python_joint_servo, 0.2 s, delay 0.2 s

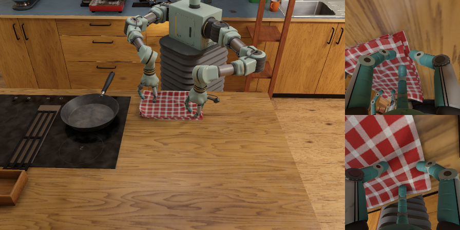R joints 96 -12 -104 63 -107 95 -33, 501 145 17, 0 -1 -100, -21 -98 1, 60, tips 0 -38 146, 33 19 147, -33 19 147. L joints 93 70 -93 95 -112 107 47, 449 422 46, -5 -18 -98, 56 81 -18, 30, tips 0 23 147, 19 -11 147, -20 -12 147. Torso joints 372. Camera 1378 1223 980, -55 -57 -62, -72 69 1
right.servo_j([1.669, -0.215, -1.817, 1.098, -1.862, 1.652, -0.573])
right.gripper.move(0.060)
right.move_thumb(0.000, -0.038, 0.146)
right.move_index(0.033, 0.019, 0.147)
right.move_middle(-0.033, 0.019, 0.147)
left.servo_j([1.629, 1.224, -1.630, 1.658, -1.963, 1.861, 0.814])
left.gripper.move(0.030)
left.move_thumb(0.000, 0.023, 0.147)
left.move_index(0.019, -0.011, 0.147)
left.move_middle(-0.020, -0.012, 0.147)
torso.move(0.372)

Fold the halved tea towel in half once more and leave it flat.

right.servo_j([1.665, -0.215, -1.819, 1.098, -1.864, 1.649, -0.571])
right.move_thumb(0.000, -0.038, 0.147)
right.move_middle(-0.033, 0.020, 0.148)
left.servo_j([1.667, 1.185, -1.672, 1.696, -2.043, 1.873, 0.576])
left.move_thumb(0.000, 0.024, 0.147)
left.move_index(0.020, -0.011, 0.147)
